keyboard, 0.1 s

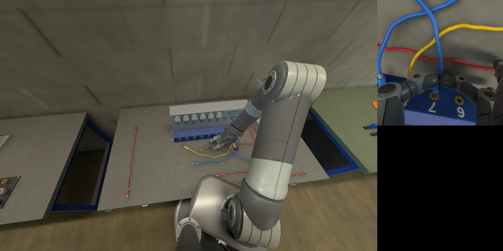R 272 858 423, 2 98 19, -96 7 -26, 1, tips 0 -15 160, 30 103 173, 0 9 161, -30 103 173. Base. Head 24 56. Camera 1697, 0 83 55, 100 0 0

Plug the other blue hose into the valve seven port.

> r1 w4 i1 x1 middle 0 -1 -1 ring 0 1 0
